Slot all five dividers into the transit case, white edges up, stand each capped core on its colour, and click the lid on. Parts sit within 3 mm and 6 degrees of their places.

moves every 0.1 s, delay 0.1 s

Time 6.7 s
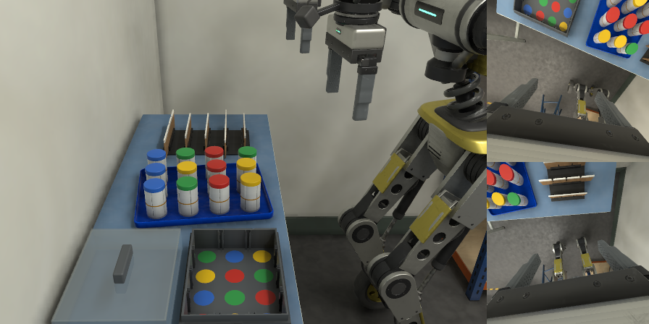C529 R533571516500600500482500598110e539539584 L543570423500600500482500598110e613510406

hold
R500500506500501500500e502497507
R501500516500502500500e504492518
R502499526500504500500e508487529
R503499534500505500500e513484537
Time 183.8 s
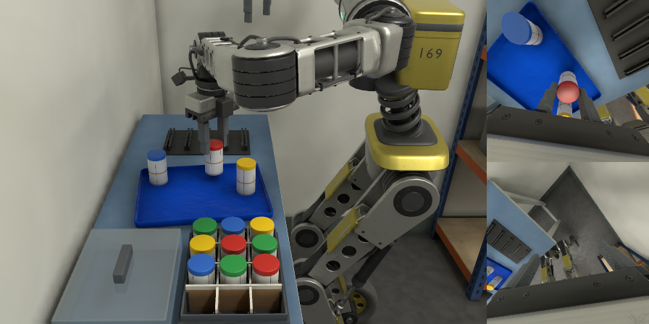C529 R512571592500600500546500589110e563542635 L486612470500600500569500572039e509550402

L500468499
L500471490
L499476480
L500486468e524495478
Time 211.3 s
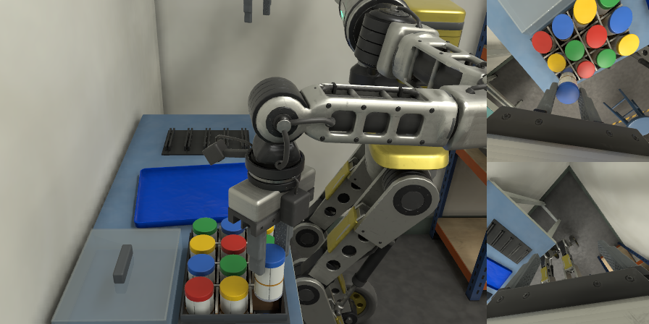C529 R512571592500600500546500589110e563542635 L511607368500600500569500572039e582556380

L499514500
L500514500
L500513500
L500513500e500504500
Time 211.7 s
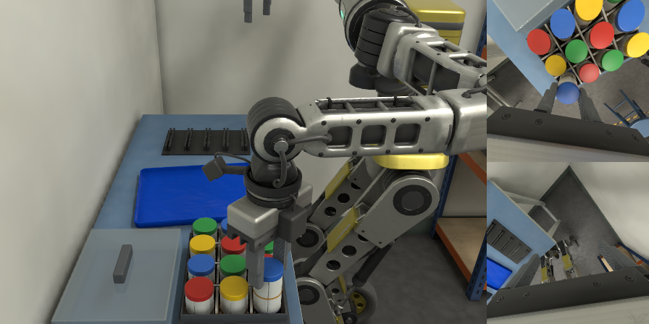C529 R512571592500600500546500589110e563542635 L511613368500600500569500572039e582555380

L500513501
L500512501
L500511500
L500509500
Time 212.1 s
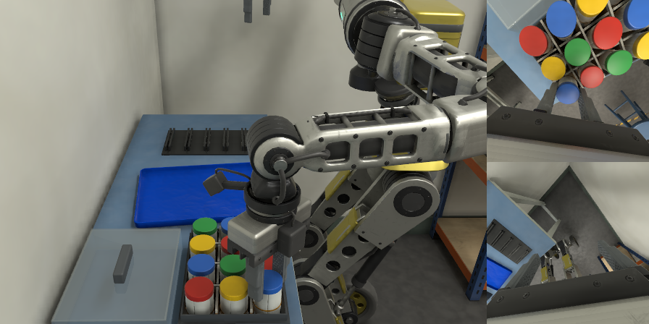C529 R512571592500600500546500589110e563543635 L511618368500600500569500572039e582556380

L500506500
hold
hold
hold
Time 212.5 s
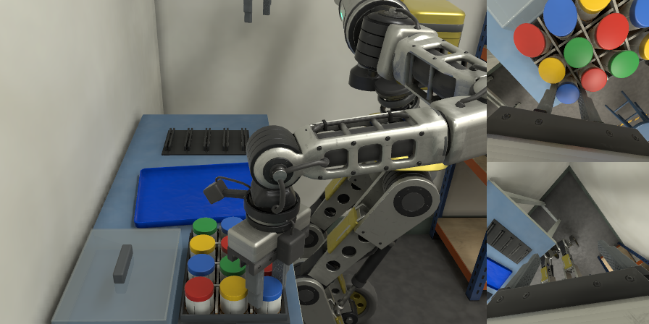C529 R512571592500600500546500589110e563543635 L511620368500600500569500572039e582556380

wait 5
L500501500500500500515
hold
hold
hold
L500499500
hold
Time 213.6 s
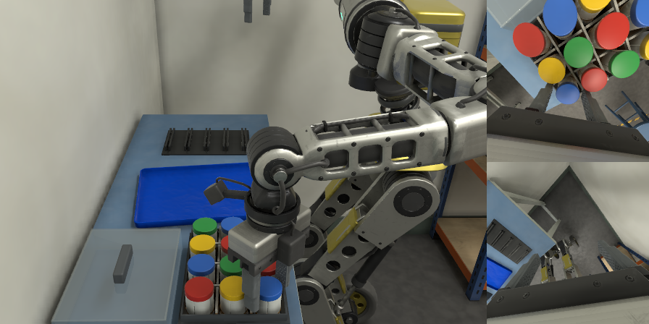C529 R512571592500600500546500589110e563543635 L511621368500600500569500572054e582556380

hold
hold
L500494500
L500487500
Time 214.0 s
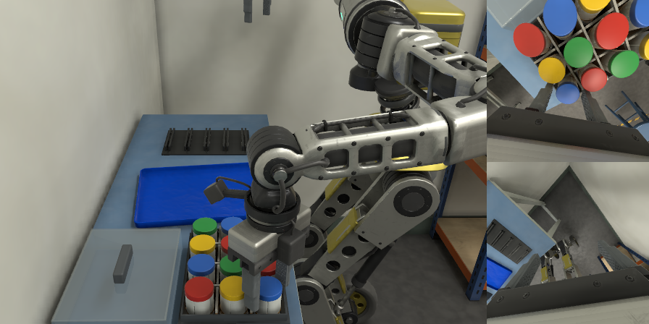C529 R512571592500600500546500589110e563543635 L511619368500600500569500572054e582556380

L500480500
L497476500500501500486
L485480504500506500500
L472488509500512499500
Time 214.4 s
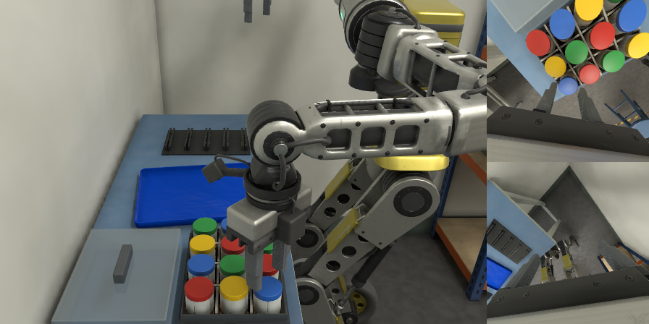C529 R512571592500600500546500589110e563543635 L508610369499600500572500570040e580555379

L463495512500515499500
L460499513500517500500
L458501513500518501500
L457502512500517501500
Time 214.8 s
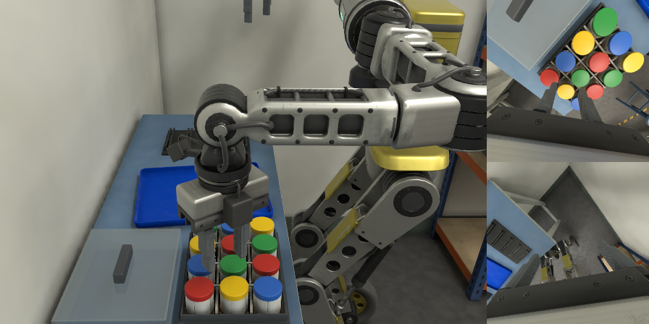C529 R512571592500600500546500589110e563543635 L491609374500600500587500550040e563553378

L458501512500517500500
L458500513499518500500
L458501513499518501500e458494509
L458502513500517501500
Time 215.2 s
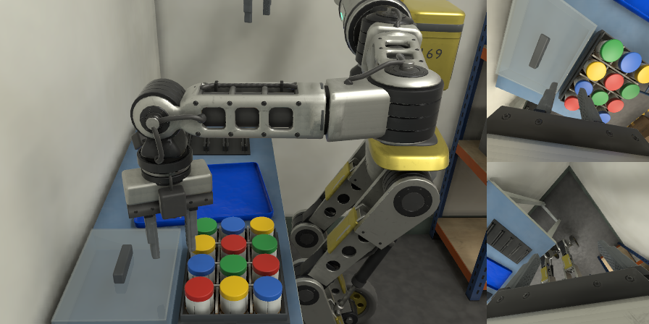C529 R512571592500600500546500589110e563542635 L473610380500600500597500525040e545552380

L460504512500516500500
Re500502500 L464507510500515500500e463498516
L475513506500510501500
L487518502499505501500
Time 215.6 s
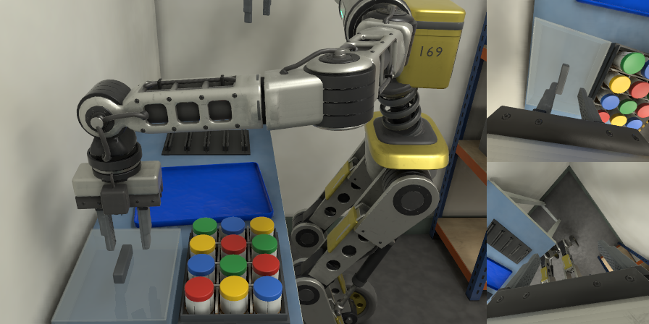C529 R512571592500600500546500589110e563542635 L458613384500600500600500504040e529551386

L496521501
L499518500
L500515500
L500512500
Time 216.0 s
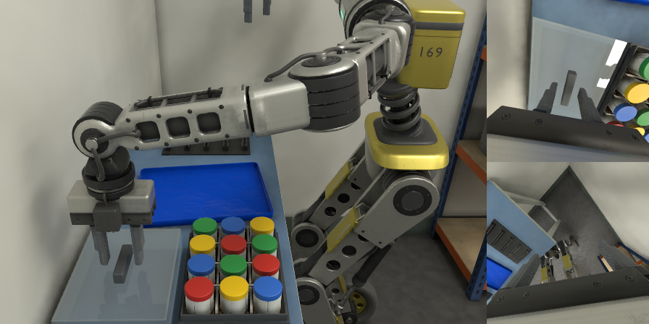C529 R512571592500600500546500589110e563542635 L457621384500600500600500502040e527553387

L500507500
hold
hold
hold
hold
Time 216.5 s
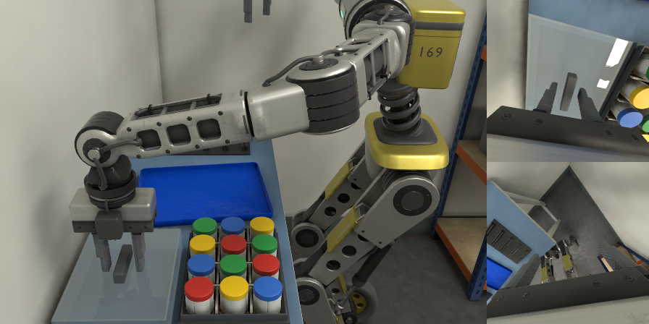C529 R512571592500600500546500589110e563542635 L457623384500600500600500502040e527553387

hold
hold
hold
hold
L500500500500500500460
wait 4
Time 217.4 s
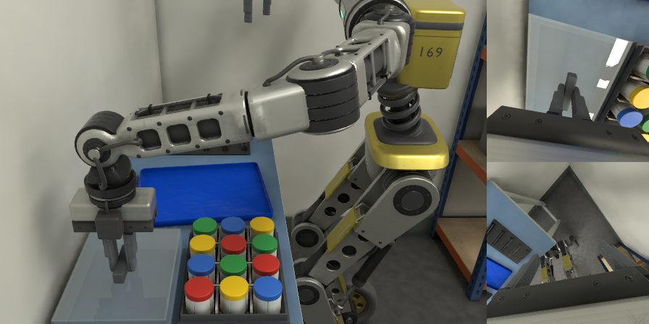C529 R512571592500600500546500589110e563542635 L457623384500600500600500502015e527553387

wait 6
L499493500
L499485500
L499477500
L500473500501500500500
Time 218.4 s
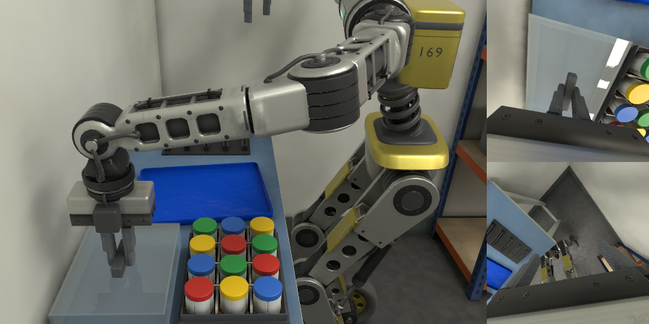C529 R512571592500600500546500589110e563542635 L456617384500600500600500502015e528552387

L500472500
L500473500
L500473500
L502474500
